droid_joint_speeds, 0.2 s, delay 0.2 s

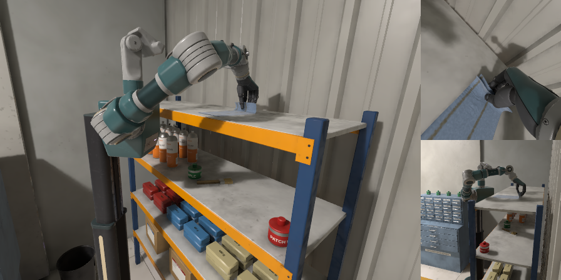R joints 125 14 -92 86 112 -62 19, 485 169 1428, 0 1 -100, 54 84 1, 1, tips 15 38 125, 21 54 125, 4 54 126, -13 52 122, -29 54 110. Torso joints 873. Camera 427 -751 1490, -9 97 -24, 99 10 3

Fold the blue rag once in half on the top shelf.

[0.00, 0.00, 0.00, 0.00, 0.00, 0.00, 0.00, 0.68, 0.000, 0.000, 0.000, 0.000, 0.005, -0.004, 0.000, 0.017, -0.006, 0.003, 0.007, 0.004, 0.006, 0.003, -0.003, 0.000]
